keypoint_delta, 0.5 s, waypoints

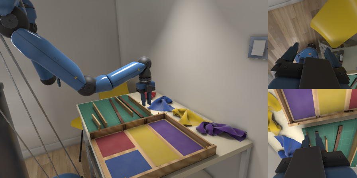R 46 391 946, 1 100 0, -91 1 -40, 24. L -632 416 1535, -1 100 1, 100 1 2, 94. Base. Camera 1286, -2 31 95, 100 7 0

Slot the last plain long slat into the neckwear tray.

R323511594499500500499500500 L499499500 B500500500
